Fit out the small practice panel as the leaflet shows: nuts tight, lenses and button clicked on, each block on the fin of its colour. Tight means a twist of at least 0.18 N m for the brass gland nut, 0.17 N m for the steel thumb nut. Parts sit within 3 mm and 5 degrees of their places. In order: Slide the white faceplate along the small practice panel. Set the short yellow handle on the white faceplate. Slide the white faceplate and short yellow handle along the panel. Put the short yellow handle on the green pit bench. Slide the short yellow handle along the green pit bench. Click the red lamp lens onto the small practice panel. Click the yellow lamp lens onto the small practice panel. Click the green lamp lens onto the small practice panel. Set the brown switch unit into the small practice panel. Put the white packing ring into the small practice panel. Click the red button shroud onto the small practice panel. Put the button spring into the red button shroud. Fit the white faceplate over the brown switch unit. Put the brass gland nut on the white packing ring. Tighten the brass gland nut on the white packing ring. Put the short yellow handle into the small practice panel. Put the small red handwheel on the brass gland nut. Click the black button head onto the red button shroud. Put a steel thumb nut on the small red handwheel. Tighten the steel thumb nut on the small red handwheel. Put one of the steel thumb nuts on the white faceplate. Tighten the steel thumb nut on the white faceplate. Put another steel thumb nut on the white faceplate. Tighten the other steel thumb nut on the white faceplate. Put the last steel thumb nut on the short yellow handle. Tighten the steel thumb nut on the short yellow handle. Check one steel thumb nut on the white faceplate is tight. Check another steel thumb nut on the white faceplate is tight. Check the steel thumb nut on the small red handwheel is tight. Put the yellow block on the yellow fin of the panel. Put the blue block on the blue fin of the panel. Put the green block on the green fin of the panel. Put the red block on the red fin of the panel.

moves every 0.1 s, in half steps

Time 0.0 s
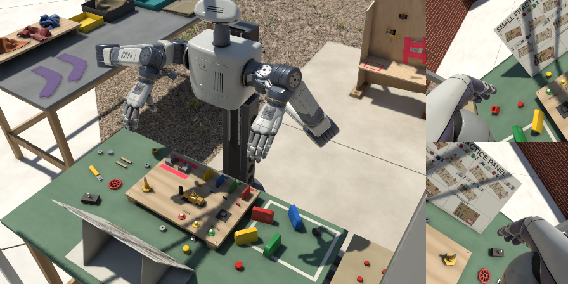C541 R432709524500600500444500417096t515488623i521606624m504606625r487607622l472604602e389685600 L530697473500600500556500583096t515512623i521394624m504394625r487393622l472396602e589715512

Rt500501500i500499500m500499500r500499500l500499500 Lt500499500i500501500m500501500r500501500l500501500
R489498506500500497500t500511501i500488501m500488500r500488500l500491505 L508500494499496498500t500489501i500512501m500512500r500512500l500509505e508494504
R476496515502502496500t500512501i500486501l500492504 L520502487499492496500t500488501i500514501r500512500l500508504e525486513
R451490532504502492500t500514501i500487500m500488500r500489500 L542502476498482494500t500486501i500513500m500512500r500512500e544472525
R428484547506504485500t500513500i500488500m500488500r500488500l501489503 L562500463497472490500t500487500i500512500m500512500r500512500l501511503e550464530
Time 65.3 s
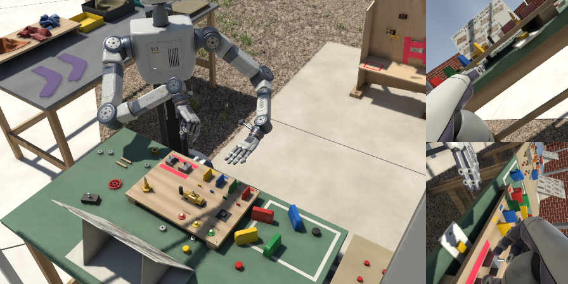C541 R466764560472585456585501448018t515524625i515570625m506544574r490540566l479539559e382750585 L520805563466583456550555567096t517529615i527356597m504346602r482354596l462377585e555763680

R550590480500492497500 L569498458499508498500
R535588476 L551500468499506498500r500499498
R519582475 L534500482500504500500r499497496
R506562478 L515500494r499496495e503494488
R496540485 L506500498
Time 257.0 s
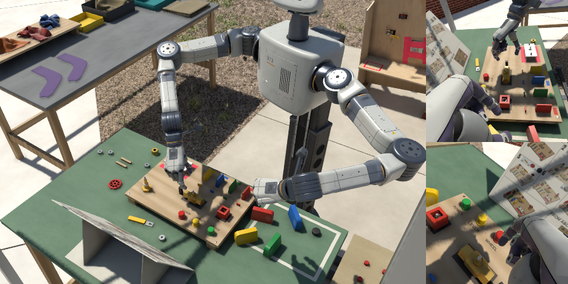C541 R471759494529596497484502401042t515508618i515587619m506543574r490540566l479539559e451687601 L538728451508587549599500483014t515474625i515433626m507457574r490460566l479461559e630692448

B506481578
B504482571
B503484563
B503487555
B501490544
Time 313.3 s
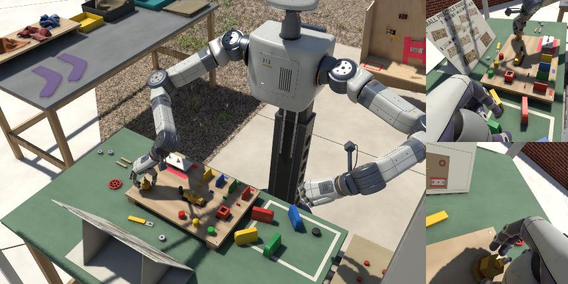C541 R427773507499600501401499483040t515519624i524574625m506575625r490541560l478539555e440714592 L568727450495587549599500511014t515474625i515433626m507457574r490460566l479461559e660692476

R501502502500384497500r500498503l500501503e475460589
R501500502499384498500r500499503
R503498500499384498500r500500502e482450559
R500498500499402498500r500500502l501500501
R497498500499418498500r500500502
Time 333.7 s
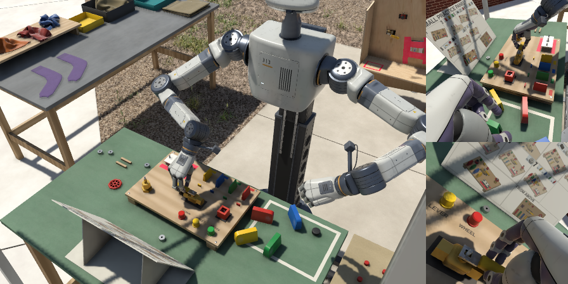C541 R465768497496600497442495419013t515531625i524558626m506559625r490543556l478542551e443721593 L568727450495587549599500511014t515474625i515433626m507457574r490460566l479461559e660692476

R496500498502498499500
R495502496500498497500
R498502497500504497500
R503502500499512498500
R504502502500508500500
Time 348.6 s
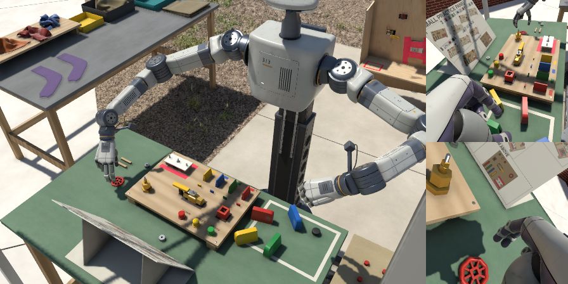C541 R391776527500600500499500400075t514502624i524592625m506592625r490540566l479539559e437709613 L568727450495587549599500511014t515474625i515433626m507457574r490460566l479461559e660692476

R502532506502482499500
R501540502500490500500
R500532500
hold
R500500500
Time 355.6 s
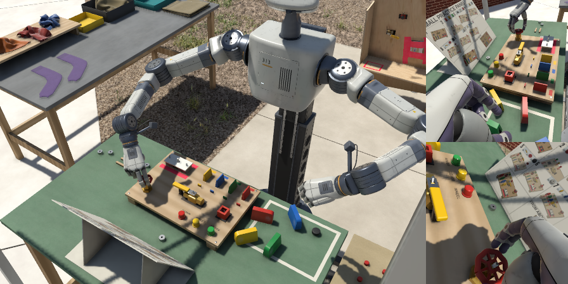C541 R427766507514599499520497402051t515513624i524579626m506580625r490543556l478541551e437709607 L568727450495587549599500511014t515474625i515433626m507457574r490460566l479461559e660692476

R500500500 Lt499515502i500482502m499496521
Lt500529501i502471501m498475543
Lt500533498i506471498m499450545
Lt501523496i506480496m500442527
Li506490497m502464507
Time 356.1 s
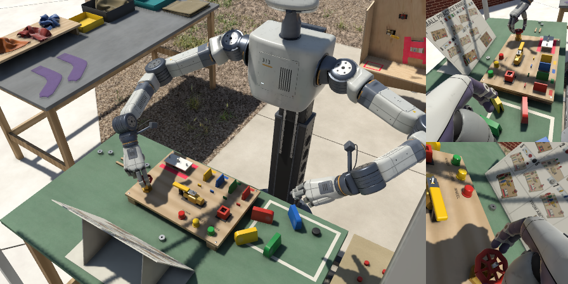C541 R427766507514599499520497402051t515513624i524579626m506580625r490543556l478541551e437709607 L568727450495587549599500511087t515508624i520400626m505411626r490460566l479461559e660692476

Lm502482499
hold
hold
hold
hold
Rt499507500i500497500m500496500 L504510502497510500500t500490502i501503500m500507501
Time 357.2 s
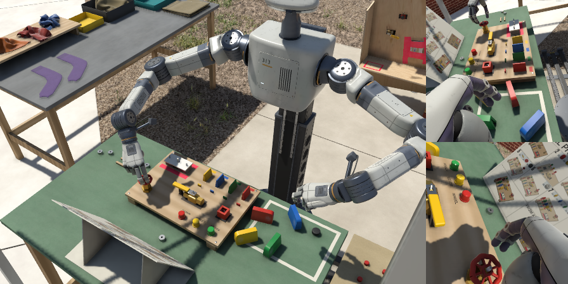C541 R427759507514599499520497402060t515509624i524583626m506584626r490543556l478541551e436708607 L573741453509594534596501473063t515490625i524412626m506413626r490460566l479461559e657696475

R500456500t500495500r500499504l500499503 L526574518476560508500t500496500i500510500m500511500
R498472501r500498507l501498506 L529576518477558510500t500498500i500504500m500505500
Rl501499504e497488502 L529578515480558513500t500498500i500504500m500504500
Rr500500504l500500503 L529578515481558515500i500504500
R500500500r500500502l500500502 L528580514482558516500t500500499i500502499
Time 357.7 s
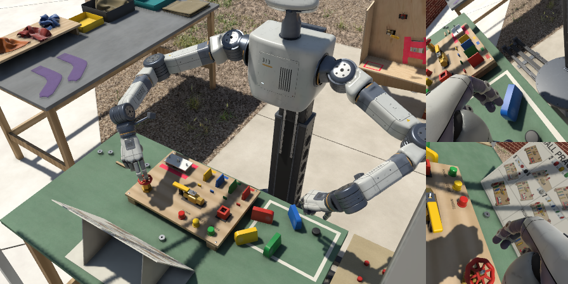C541 R426754507513599499520497402068t515505624i524588626m506588626r490541564l478540557e435704608 L580760456510599511572500430048t515485625i524421626m506422626r490460566l479461559e656701475

Rr500500502 L525582513483556518500t500495499i500504499m500503499r500499498l500500498e498516504
L522582513488550517500t500499500i500501500m500500499r501500500l500500501
Rr500500502l501500501 L520576510491540514500m500499500r500500501l500500501
Rr500500501 L513562508494526509500
L505540504t500501500
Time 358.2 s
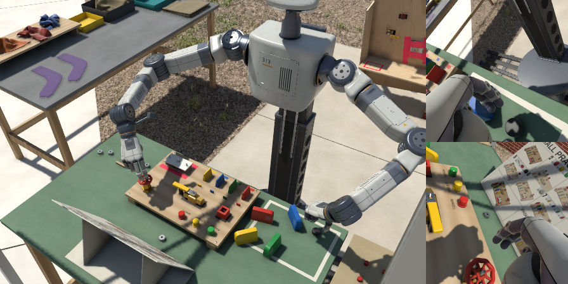C541 R426754507514599499520497402068t515505624i524588626m506588626r490541566l479540559e435704608 L584778459500600501544500410047t515484625i524423626m506422625r490460566l479461560e656706477

L501520502
hold
hold
hold
L499510498498500501500t500497500i500502500m500501500
L498520497t501493499i500503499m500503499r500500498l500500498
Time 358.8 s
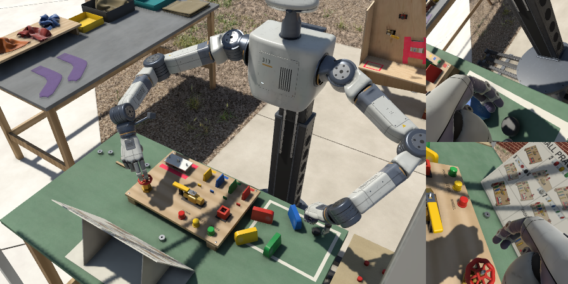C541 R426754507514599499520497402068t515505624i524588626m506588626r490541566l479540559e435704608 L585781459500600500544500410045t515483625i524424626m506423625r490460566l478461560e655707477

L496530498t500498500i500501500m500501500r500500499l501500500
L497530500t500495499i500503499m500503499r500500498l501500498
L498528501t500499500i500501500m500501500r500500501l500500501
L500518500t500495500i500502500m500502500r500500499l500500499
L500508500t500499500i500500501m500500501r500500501l500500501
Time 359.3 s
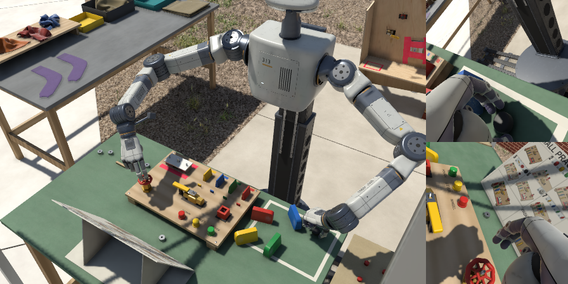C541 R426754507514599499520497402068t515505624i524588626m506588626r490541566l479540559e435704608 L584787458500600500544500410036t515477624i524426625m506426625r490460565l479461559e653710477

L500502500t500502500m500501500r500500501
hold
Lm500501500
hold
Lt500496500i500506499m500504500
Lm500505500
Li500506500m500505500
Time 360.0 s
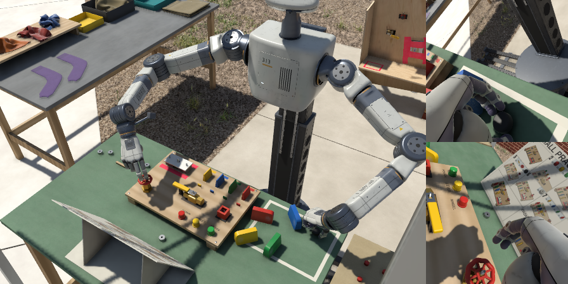C541 R426754507514599499520497402068t515505624i524588626m506588626r490541566l479540559e435704608 L584787458500600500544500410032t515477624i524431625m506429625r490460566l479461560e653710477

Lt500497500i500504500m500504500
Lt500497500i500504500m500505500
Lt500497500i500505500m500505500
Lt500497500m500505500
Lt500501500i500499500m500505500
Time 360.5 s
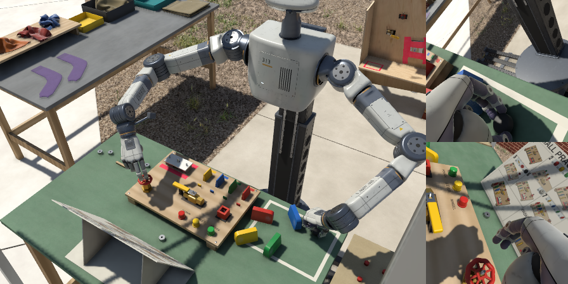C541 R426754507514599499520497402068t515505624i524588626m506588626r490541566l479540559e435704608 L584787458500600500544500410024t515475624i524436626m506436625r490460566l479461560e653710477

L500498500t500497499i499501499m500501499
L500492500t500492498i499503499m500502499r500500498l500500498
L500482500t500490498i499504499r500500497l501500497
L500470500t500492499r500500497
L500460500t501493499i500504499m500503498r500500497l501499497
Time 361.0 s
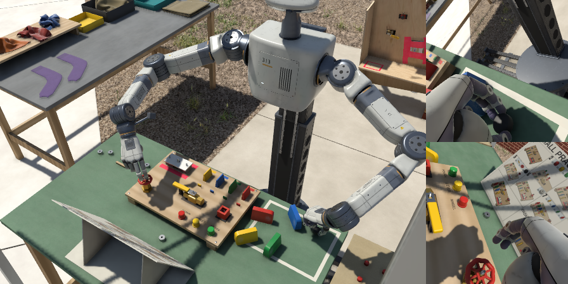C541 R426754507514599499520497402068t515505624i524588626m506588626r490541566l479540559e435704608 L584784458500600500544500410022t515473624i523436625m506436626r490460563l479461557e654709477

L500454500m500504498r500500497
L500460500r500500497l500500498
L500478500r500500497l500500498
hold
Lr500499498l500499498
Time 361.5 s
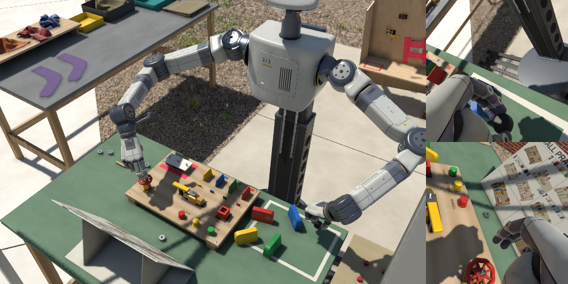C541 R426754507514599499520497402068t515505624i524588626m506588626r490541566l479540559e435704608 L584777458500600500544500410022t515473624i524436625m507436625r490460559l479460553e656706477

hold
L498498501
L493484500r500499499l500499499
L480468503500496500500
L448460507500490500500e481494485
L416462516500484500500m500503499r500499499
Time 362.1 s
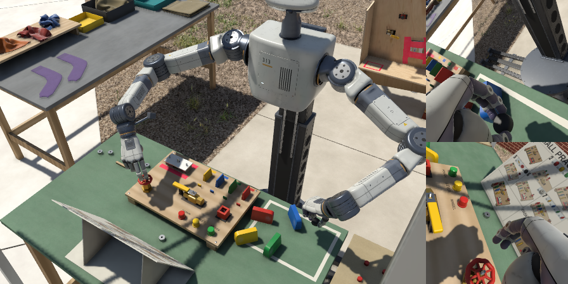C541 R427754507513599499520497402068t515505624i524588626m506588626r490541566l479540559e435704608 L580772459500600500546500411022t515473624i524436625m507436625r490459557l478458552e655705476

L389468519500482500500
L385476520501480502500
L382480520501478502500
L385482520501478502500
L383484521500478500500e425518477
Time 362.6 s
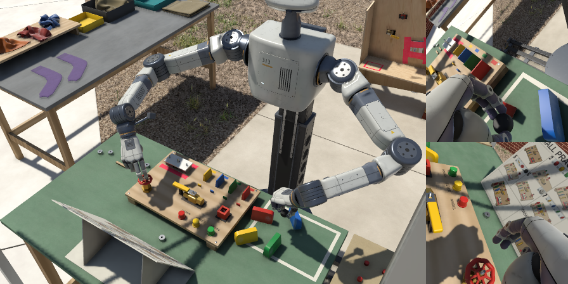C541 R426754507514599499520497402068t515505624i524588626m506588626r490541566l479540559e435704608 L552766464500600500561501421022t515473624i524436625m507436625r490458557l478458552e639711470

L383486521500478500500t501491498i499505499m499504499r499499499l500500499e421514479
L379488522498478501500t501489498i499506499e417514483
L379490519500480503500t501489497m500505498e412512487
L382492520500480503500t501488497i499507498m500506498
L385492517500478503500t501489497
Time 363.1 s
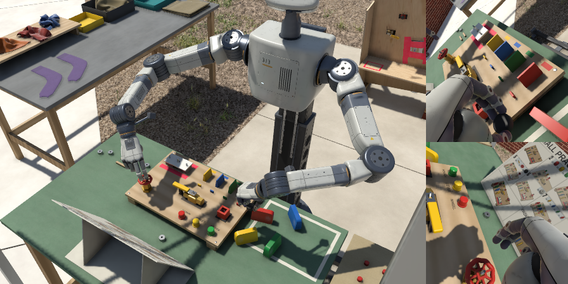C541 R426754507514599499520497402068t515505624i524588626m506588626r490541566l479540559e435704608 L522763469499600501574501433021t515473624i524436626m506437625r490457556l478458551e618714466

L392498517498480501500
L406506516500482500500
L431514512500488500500
L460518507500492503500
L486514501
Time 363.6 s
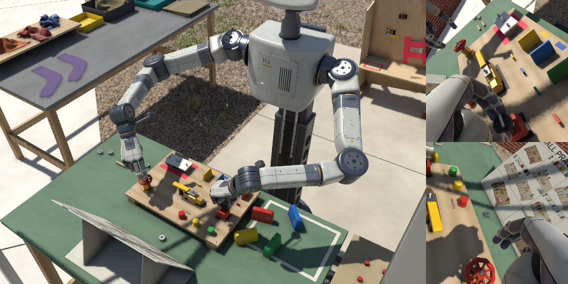C541 R426755507514599499520497402068t515505624i524588626m506588626r490541566l479540559e435704608 L501764472499600501582501443021t515473624i524437625m506437625r490457556l478458551e601716467

hold
hold
hold
hold
L500502500499500498500t502483495i498509497m500507497
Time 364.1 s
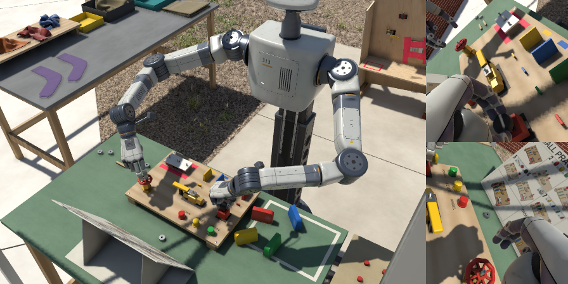C541 R426754507514599499520497402068t515505624i524588626m506588626r490541566l479540559e435704608 L501765472498600500583502444021t515473624i524437625m506437625r490457556l478458551e601717467

L499504498t502481495i498510497m500508497
L497508500
L497512500502500499500m499509497
L500516500
L500516500
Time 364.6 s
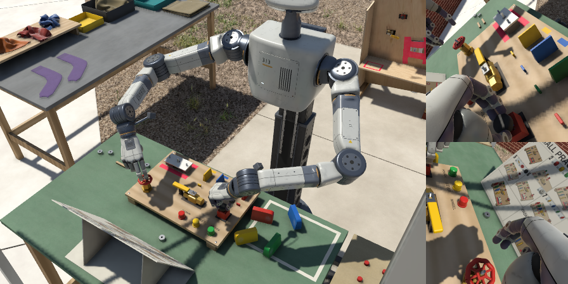C541 R426754507514599499520497402068t515505624i524588626m506588626r490541566l479540559e435704608 L501768472499600501583501444021t516472624i524437625m506437625r490457556l478458551e600718467

L501516502
L500516503
L500518503
L498522501
L498522501
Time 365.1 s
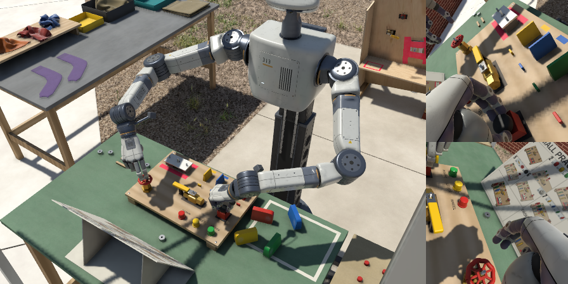C541 R427754507513599499520497402068t515505624i524588626m506588626r490541566l479540559e435704608 L501770472499600500583501444020t516473624i523437625m506438625r490457556l478458551e600719468

L500520500
hold
hold
L500512500
L500508500t501480494m500507497
L500508500
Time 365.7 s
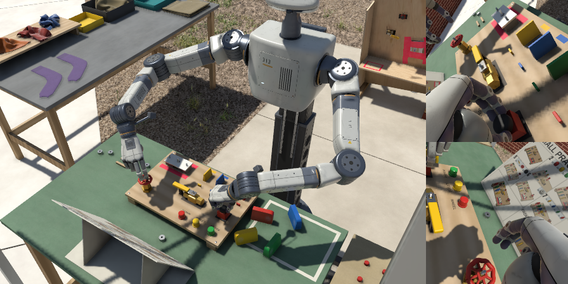C541 R427754507513599499520497402068t515505624i524588626m506588626r490541566l479540559e435704608 L501770472499600500583501444020t516473624i523438625m506438625r490457556l478458551e599719468

L500508500
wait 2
R489504508501512502500t500512500i500489500m500488500 Lt500490498i499505499m500504499
R479508521501524502500 L500504500t500501500i500501500m500501500
R461512542501542502500t500511500i500490500m500488500 L500490500t500502500i500498500m500498500
R448516557500556503500t500503500i500495500 L500470500t500504500i500496500m500496500
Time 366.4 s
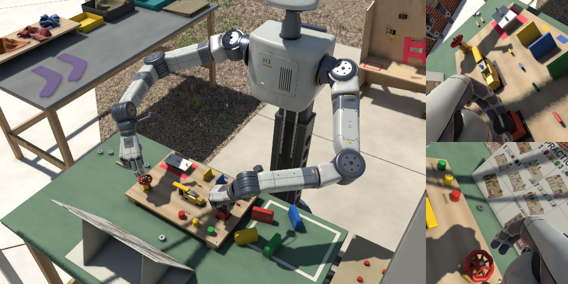C541 R423756511512599498505497400046t515516624i524577626m506576626r490541566l479540559e435703614 L501769472499600501583501444024t515475625i524436626m505437626r490457556l478458551e600719468

R440516566501564504500t500502500i500496500 L500442500t500508500i500489500m500488500r500501502l500501501e504470485
R441516568501564504500t500503500 L501426502t500506500r501503503l501503503
R440516566502566503500i500497499m500498499 L502434499t500503500m501493500r500502506l501502505
R438518564502568503500i500500499m500500499 L502456499r500501504
R440520563502568503500i500501500 L499480498
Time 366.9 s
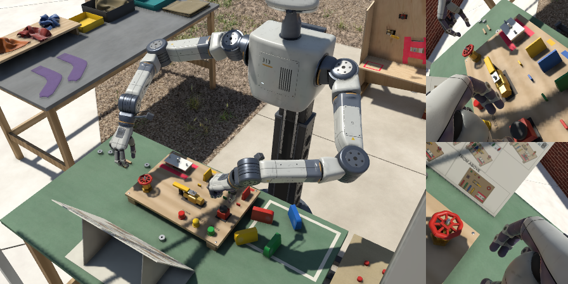C541 R408760527507600494451498413038t515519624i524572625m506573625r490541566l479540559e436698630 L501755472499600500583501444041t515481624i524426626m506426625r490460561l478461555e600712465

R440520563502568503500m500501500 Lr500500502l500499503
R441520565502568503500 Lr500500502
R440522566504568502500 L500500500r500500502l500500502
R440522563504568502500 Lr500500502
R437520563504568502500 Lr500500502l501500501
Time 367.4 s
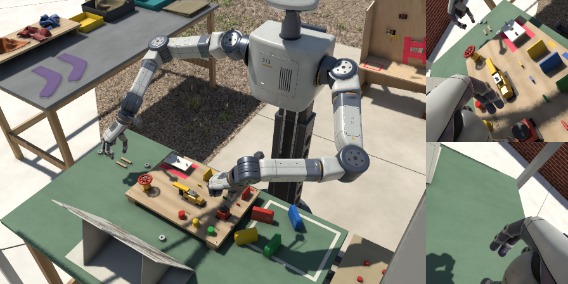C541 R393765543501600494412498453039t515520624i524574626m506574625r490541566l479540559e438697635 L501754472499600501583501444041t515481624i524425626m507426625r490460564l478460558e600712465

R439520562503568500500 Lr500500502l501500501
R438522564504568499500e495508481
R440524563504568499500 Ll500501501
R438524564506566501500
R441530565504566499500
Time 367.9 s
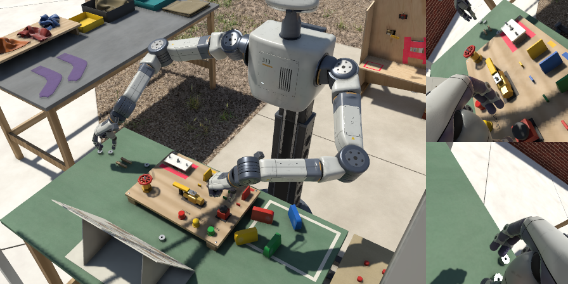C541 R377770559499600497401499510039t515520624i524574626m506574625r490541566l479540559e437700631 L501754472499600501583501444041t515481624i524425626m507426625r490460566l478461560e600712465

R441532565504566499500 L500500500
R444536558503562498500
R449538549503554498500
R467536530502534499500
R484532515503518500500
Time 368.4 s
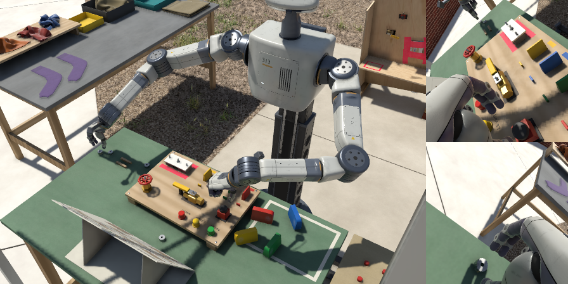C541 R365779572500600500416500554039t515520624i524574626m506574625r490541566l479540559e437707621 L501754472499600501583501444041t515481624i524425626m507426625r490460566l478461560e600712465

R495518504
hold
R500500500
hold
hold
R500510500t500503500i500498500
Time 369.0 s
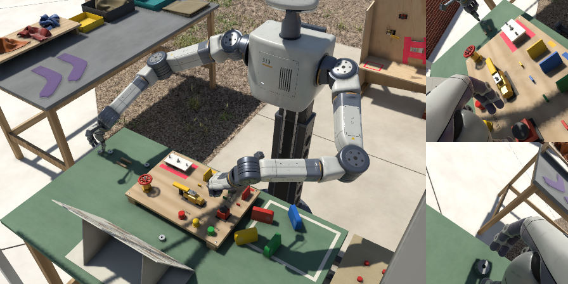C541 R364781573499600501417499556039t515520624i524574626m506574625r490541566l479540559e437708619 L501754472499600501583501444041t515481624i524425626m507426625r490460566l478461560e600712465

R497520500t500507499i500496500m500498500r500500498l500500499
R497532500t500502500i500499500m500499500r500499500l500499500
R497534500t500505499i500497499m500497499r500500499l500500499
R498530501t500499500i500499500m500500501r500500501l500500501
R500520500t500504500i500497500m500498500r500500499l501500500
